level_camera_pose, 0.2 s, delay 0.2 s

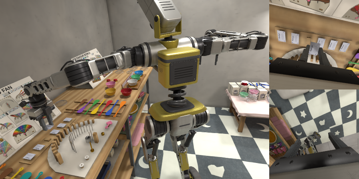R 516 386 1174, 0 100 0, 92 0 -39, 95. L -487 475 660, -1 100 0, 31 1 95, 30. Base. Camera 552, -4 43 90, 100 9 0
R629596543500600500592500461095 L378619415499600500531501595030 B500500500

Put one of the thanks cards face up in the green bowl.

L392617436500600500548500588026
